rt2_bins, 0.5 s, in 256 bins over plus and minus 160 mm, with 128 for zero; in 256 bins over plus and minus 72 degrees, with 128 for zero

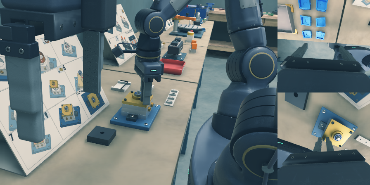R 340 -133 78, -2 -1 -100, 52 -86 0, 15. L 303 385 283, 0 0 -100, 0 -100 0, 110. Base. Camera 167 624 402, 23 -90 -36, -96 -27 7

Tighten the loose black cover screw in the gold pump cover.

0 128 127 128 128 128 233 220 128 128 128 128 128 128 0 128 128 128
